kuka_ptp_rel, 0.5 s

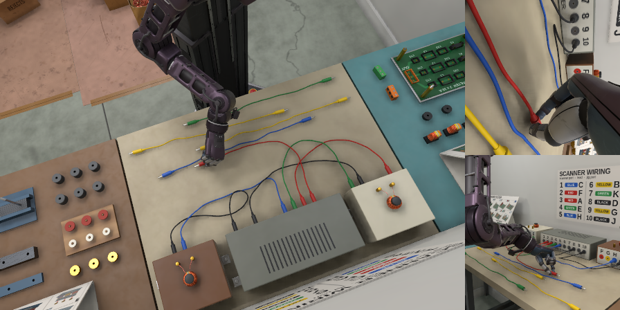R joints -35 14 1 115 -40 -69 35, 215 -354 16, -27 -55 -79, 89 -45 0, 1, tips 12 31 104, 13 50 106, 6 38 53, -8 34 48, -18 34 43. Torso joints 791. Base. Camera 544 -514 965, -28 23 -93, 72 69 -5

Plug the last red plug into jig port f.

PTP_REL {A1 -5.27, A2 6.56, A3 3.13, A4 7.46, A5 8.08, A6 5.69, A7 -8.10}
GRIP(0.5)
SET_thumb({thumb_x -0.1, thumb_y -4.2, thumb_z 1.7})
SET_index({index_x -0.9, index_y 3.3, index_z 1.0})
SET_middle({middle_x 0.0, middle_y -1.0, middle_z 3.1})
SET_ring({ring_x -0.9, ring_y 0.9, ring_z 1.1})
SET_little({little_x -0.2, little_y 0.0, little_z 2.1})
SET_torso({t1 0.8})
